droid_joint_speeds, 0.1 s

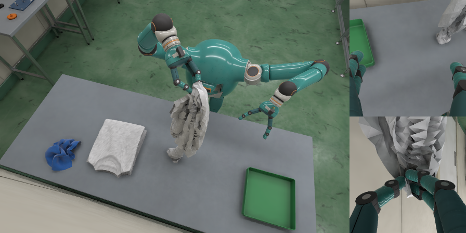R joints 156 57 -65 57 -70 76 92, 563 -54 681, 63 64 -44, -73 69 -4, 0, tips 0 -11 147, 12 5 147, -12 8 148. L joints 92 123 -39 132 -64 53 -64, 439 268 320, 61 -35 -71, -39 -91 12, 126, tips 0 75 145, 12 -74 147, -12 -74 147. Torso joints 403. Base. Camera 961 -3 1218, -45 -13 -88, -28 96 1

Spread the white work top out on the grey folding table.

[0.28, -0.42, 0.06, -0.81, -0.04, -0.03, -0.13, 1.00, 0.000, 0.000, 0.000, 0.000, 0.000, 0.000, 0.000, 0.000, 0.000, 0.00, 0.00, 0.00, 0.00, 0.00, 0.00, 0.00, 0.00, 0.000, 0.000, 0.000, 0.000, 0.000, 0.000, 0.000, 0.000, 0.000, 0.000, 0.000, 0.000, 0.00]
